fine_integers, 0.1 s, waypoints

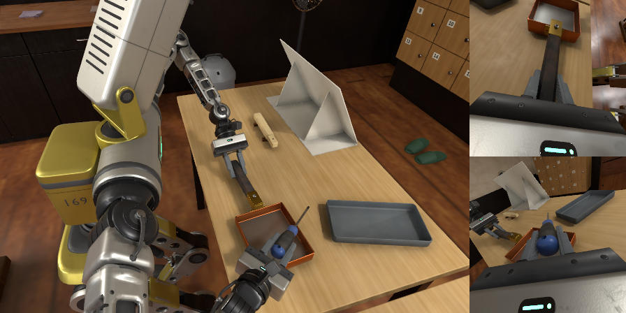R 365 -183 105, 69 71 -16, 70 -70 -9, 33. L 320 133 35, 16 -80 -57, -98 -20 0, 29. Base. Camera 177 -550 732, 14 73 -67, 98 -18 1
36515,-18296,10525,-19149,-7133,-15717,3276,32042,13284,3506,18251,-14981,9548,2924,0,0,0

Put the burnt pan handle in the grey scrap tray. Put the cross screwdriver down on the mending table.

34601,-21204,8993,-19265,-6657,-16147,93,32039,13250,3491,18144,-15091,9462,0,52,-34,-6
